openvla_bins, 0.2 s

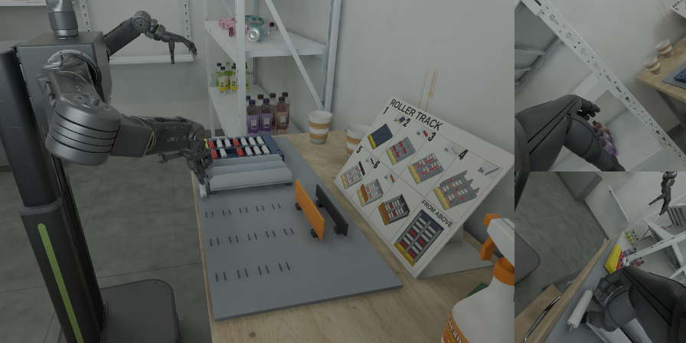R -158 18 1009, 23 84 49, -20 -45 87, 23, tips 13 21 104, 20 57 105, 5 57 106, -8 34 55, -18 33 50. L -301 -469 1466, 30 80 52, -91 40 -9, 81, tips 13 10 103, 18 -89 104, 3 -90 105, -11 -90 102, -24 -88 86. Base. Camera 541, 0 -89 -46

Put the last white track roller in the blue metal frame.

128 129 128 128 128 128 83 128 126 128 128 131 128 128 130 128 128 128 128 128 128 128 128 128 128 128 128 128 255 128 128 128 128 128 128 128 128 128 128 128 128 128 128 128 128 128 128
